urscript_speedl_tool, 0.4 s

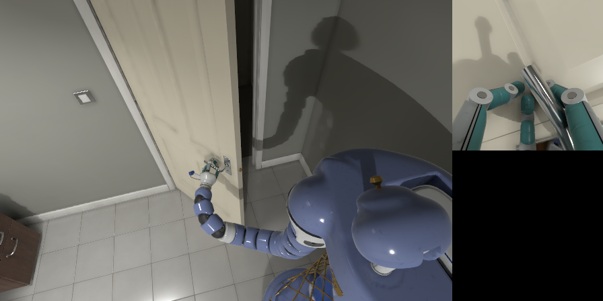R -158 1131 791, 17 5 98, 86 -50 -13, 9, tips 0 -13 147, 11 6 146, -11 6 146. Camera 2123, -6 79 61, 100 7 0

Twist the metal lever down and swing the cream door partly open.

speedl(in_tool([0.042, -0.056, -0.095, -0.08, 0.05, 0.01]), a=5)
rq_move(239)
set_thumb([0.000, 0.000, 0.000])
set_index([0.000, 0.000, 0.000])
set_middle([0.000, 0.000, 0.000])
